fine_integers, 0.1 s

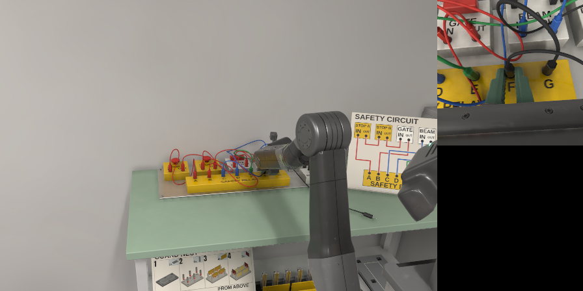R 706 -11 900, 70 -1 -71, -1 -100 0, 13. Base. Camera -499 411 1575, 89 -17 -41, -18 -98 2
70628,-1108,89988,29002,-104,11939,1258,0,0,0

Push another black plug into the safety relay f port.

70595,-1054,90181,28995,-106,12027,2758,-2,-2,-2
